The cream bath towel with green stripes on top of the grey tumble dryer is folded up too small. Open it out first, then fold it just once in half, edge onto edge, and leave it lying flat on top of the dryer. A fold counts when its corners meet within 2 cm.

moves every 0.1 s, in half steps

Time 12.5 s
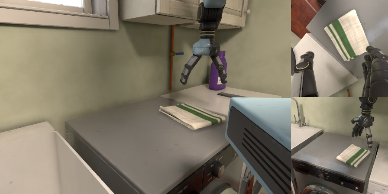C516 R569537455500600500400500506153t500408676i530590678m500590678r470590678e572394366

hold
R500504500
R500516500e500516500
R500532500e499534498
R500544500e500544500
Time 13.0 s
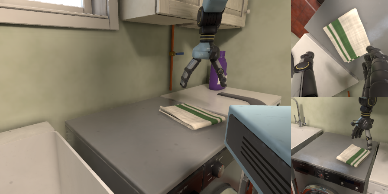C516 R569542455500600500400500506153t500408676i530590678m500590678r470590678e572398366

R500552500e499546504
R500548500e499544504
R500544500e501542502
R502538499e502540499
R502540499e500540500
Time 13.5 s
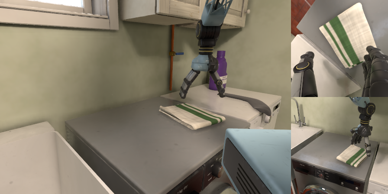C516 R569554455500600500400500506153t500408676i530590678m500590678r470590678e572409367

R500538500e500540500
R500538500e499540498
R500536500e501540496
R500526500e502534493
hold
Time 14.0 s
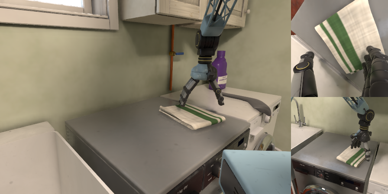C516 R569563455500600500400500506153t500408676i530590678m500590678r470590678e572420366

hold
hold
hold
hold
R493500498500518500500t500502500i500498500m500498500r500498500
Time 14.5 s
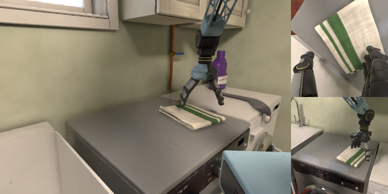C516 R569563455500600500400500508153t500408676i530590678m500590678r470590678e572420366

R482500495500536500500t500505500i500495500m500495500r500495500
R473500494500548500500t500508500i500492500m500492500r500492500
R473500494500556500500t500510500i500490500m500490500r500490500
R473502494501560502500t500510499i500490499m500490499r500490499
R473502494503558501500t500509499i500490499m500490499r500490499
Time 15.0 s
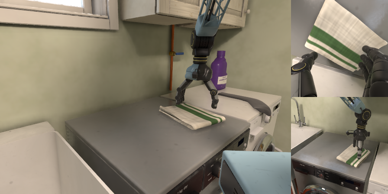C516 R562563453499600501416499554132t500421676i530576678m500576678r470576678e565421364

R473500494502558499500t500507500i500490500m500490500r500490500e458504488
R473500494500558500500t500506500i500490500m500490500r500490500e457506488
R474500496500552500500t500507500i500489500m500489500r500489500e465506490
R480500496501542502500t500507500i500489500m500489500r500489500e474506491
R489500497501524502500t500508499i500489500m500489500r500489500e486502494
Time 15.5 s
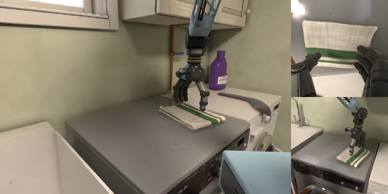C516 R555563452499600501450498586106t500431676i530560678m500560678r470560678e556422361

R496500499t500508499i500489500m500489500r500489500
Rt500509500i500495500m500495500r500495500
Rt500510500i500495500m500495500r500495500
Rt500510500i500496500m500496500r500496500
Rt500510500
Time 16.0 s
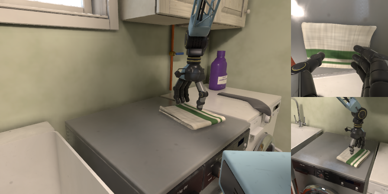C516 R555563452499600501451498587083t500444676i530550678m500550678r470550678e555422360

Rt500504500i500496500m500496500r500496500
Rt500500499i500499500m500499500r500499500
Rt500502500
R501510497t500505500i500498500m500498500r500498500
R500524494t500501500i500501500m500501500r500501500
R500530494t500501500
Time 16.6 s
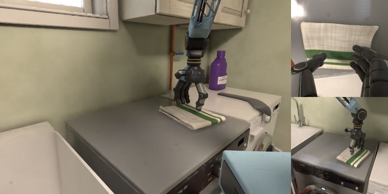C516 R555566451499600502450498587076t500449676i530548678m500548678r470548678e555423361

R501526496t500501500i500501500m500501500r500501500
R501518497t500501500
R500514500
R500510500
hold
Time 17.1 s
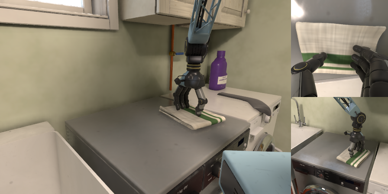C516 R555571451499600501450498587076t500449676i530548678m500548678r470548678e554425364

hold
R500504500
R500510500
hold
hold
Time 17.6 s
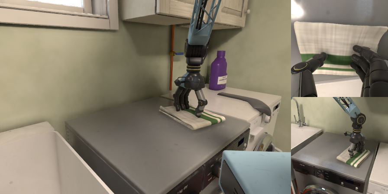C516 R555572451499600502450498587076t500449676i530548678m500548678r470548678e554425364

hold
hold
R490502495500498500500
R476502491500494500500
R464502486500484500500
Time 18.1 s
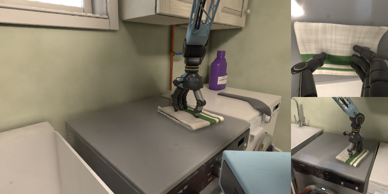C516 R552572449499600502447498585076t500449676i530548678m500548678r470548678e554425363

R459502482500474500500
R455500478500468500500
R451500478500464500500
R452502479500462500500
R454502481498464501500
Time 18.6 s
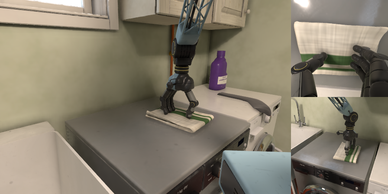C516 R539572444499600502423498564076t500449676i530548678m500548678r470548678e553423360

R457500482498464501500m500501500e489500493
R454500481500464500500r500501500e489500491
R454502481500462500500
R456502480500464500500
R457502482500464500500i500501500
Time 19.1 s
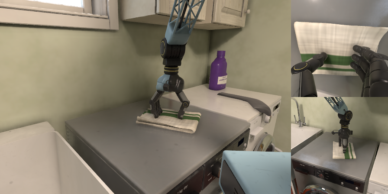C516 R527572438499600501406498534076t500449676i530548678m500549678r470549678e551422358

R454500481500462500500t500500501
R457500482498464501500
R459502482498464501500
R457502482500464500500
R457500482500464500500m500501501
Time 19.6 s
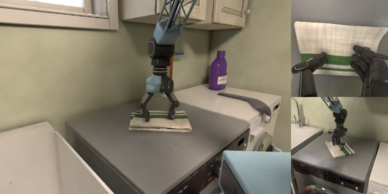C516 R516572433499600500400499500077t500449677i530549678m500549678r470549678e550422357

R456500480500464500500t500501500
R457502482500464500500i500501501r500501501
R455502483501464502500e489504499
R454502481499462503500t500501499
R454502479498462501500
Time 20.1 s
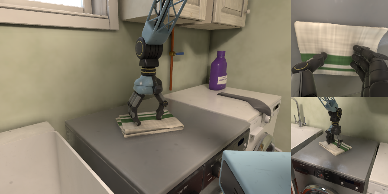C516 R504572428498600499406498466076t500450676i530549679m500549679r470549679e548423357

R454502479500464500500m500500499
R452502479500464500500i500500499r500500499
R452502479500464500500
R454502481500466500500
R459502482500470500500
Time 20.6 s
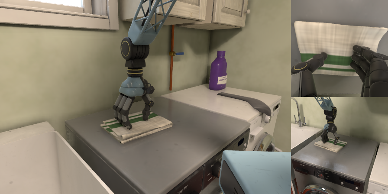C516 R491572422499600499422499437076t500450676i530548678m500548678r470548678e546424357

R473500487500482500500t500499500
hold
hold
hold
R500476500t500503500i500497500m500497500r500497500
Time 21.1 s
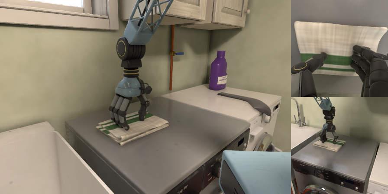C516 R489572421499600499426498433076t500449676i530548678m500549678r470549678e545425357

R498450494t500507500i500493500m500493500r500493500
R487438473t500510500i500490500m500490500r500490500e508470458
R471446446501500497500t500512500i500489500m500489500r500489500e500470446
R457466421501500497500t500512500i500489500m500489500r500489500e494476447
R452490408500500500500t500512500i500488500m500488500r500488500e488484454
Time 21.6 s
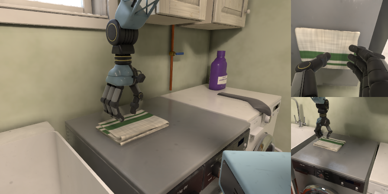C516 R482559408500600500426499433049t500463676i530534678m500534678r470534678e547418346

R457518417498500501500t500501500i500499500m500499500r500499500
R466530437t500509498i500496499m500496499r500496499
R484524467498500501500t500501500i500499500m500499500r500499500
R495508489t500504500i500496500m500496500r500496500
Rt500503501i500496501m500496501r500496501
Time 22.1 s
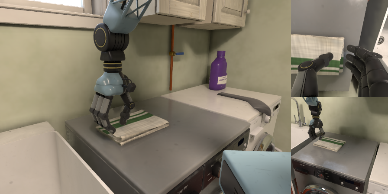C516 R476564396499600499425499433037t500469675i530529678m500529678r470529678e543418342

Rt500505499i500498500m500498500r500498500
Rt500500501
R502498499t500501500i500499500m500499500r500499500
Rt500507498i500496499m500496499r500496499
Rt500501500i500501500m500501500r500501500
R500500500i500500501m500500501r500500501
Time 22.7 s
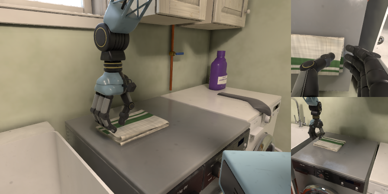C516 R476564396499600499426498433030t500474675i530526678m500526678r470526678e543418342

Rt500497501i500501501m500501501r500501501
R501514497
R505530494
R505534494
R501526497
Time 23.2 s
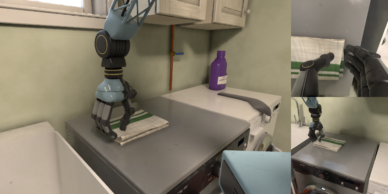C516 R477569395499600499426498433032t500472676i530527678m500527678r470527678e541419343

R500518500
R500514500
hold
hold
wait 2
Rt500502501i500496500m500496500r500496500
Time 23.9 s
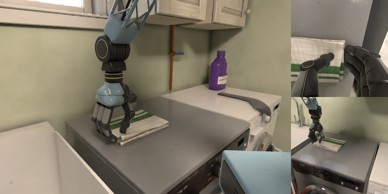C516 R477572395499600499426498433032t500472676i530527678m500527678r470527678e540420345

Rt500504501i500494500m500494500r500494500
Rt500505500i500494500m500494500r500494500
Rt500506500i500494500m500494500r500494500
Rt500506500i500494500m500494500r500494500
Rt500506500i500494500m500494500r500494500
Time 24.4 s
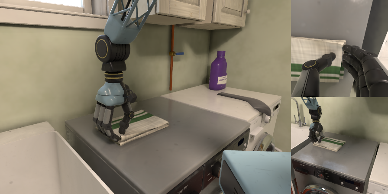C516 R477572396499600499426499433019t500477676i530519679m500519679r470519679e540420345

Rt500506500i500494500m500494500r500494500
Rt500507499i500494499m500494499r500494499
Rt500507499i500494499m500494499r500494499
Rt500506500i500494500m500494500r500494500
Rt500506500i500495500m500495500r500495500
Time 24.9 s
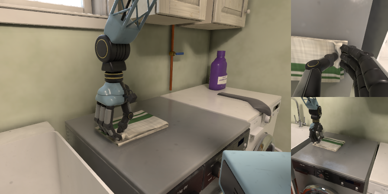C516 R477572395499600499426499433005t500484676i530510678m500512679r470510678e540420345

Rt500506499i500495500m500494499r500495500
Rt500502499i500494500m500492499r500494500
Rt500504498i500499499m500496498r500499499
Rt500509497i500498499m500494498r500498499
Rt500513495i500497498m500493497r500497498
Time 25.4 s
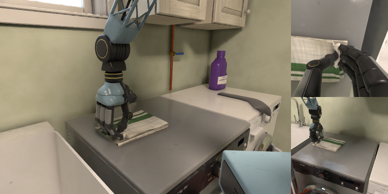C516 R477572395499600499426499433002t500485677i530505678m500511679r470506678e540420345

Rt500514494i500496498m500491496r500495498
R500502500
Rt500513495
hold
hold
R503490501
